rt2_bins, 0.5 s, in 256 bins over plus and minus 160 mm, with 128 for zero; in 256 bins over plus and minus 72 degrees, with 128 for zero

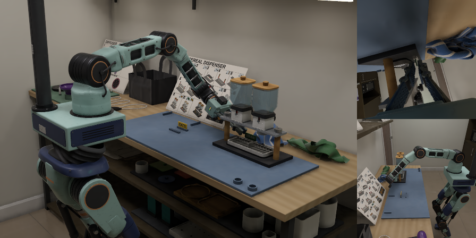R 637 -147 62, -2 -90 -43, 100 -2 0, 11. Base. Camera -716 -1325 669, 62 72 -30, 76 -65 1

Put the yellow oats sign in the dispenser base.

0 127 185 143 128 128 128 235 128 128 128
